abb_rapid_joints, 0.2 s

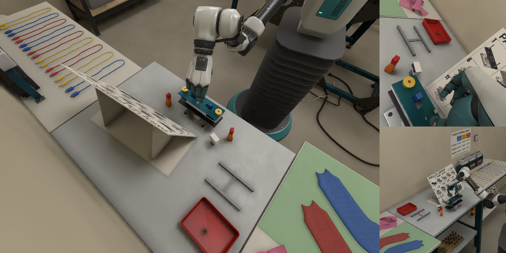R joints 60 18 80 27 -98 -12, 651 -331 153, -1 2 -100, 97 24 0, 22, tips 15 22 124, 15 73 126, 6 43 74, -10 40 65, -21 39 60. Torso joints 249. Base. Camera 1043 -207 630, -46 -20 -87, -43 90 2
MoveAbsJ [60.0,18.3,80.4,27.0,-98.4,-12.4], vmax, fine, tool0;
g_MoveTo 21.7;
Set_thumb [14.9,21.5,124.3];
Set_index [14.8,73.0,125.6];
Set_middle [6.2,43.4,73.9];
Set_ring [-9.9,40.3,64.8];
Set_little [-21.2,39.1,59.7];
Set_torso [248.8];
Set_base [0.0,0.0,0.0];

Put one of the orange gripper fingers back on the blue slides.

MoveAbsJ [61.1,9.7,78.4,18.4,-97.3,-12.3], vmax, fine, tool0;
g_MoveTo 21.0;
Set_thumb [14.7,21.6,124.3];
Set_index [14.6,72.4,125.6];
Set_middle [6.7,43.9,74.1];
Set_ring [-9.9,40.2,65.5];
Set_little [-20.9,39.2,59.9];
Set_base [-0.1,0.0,0.0];
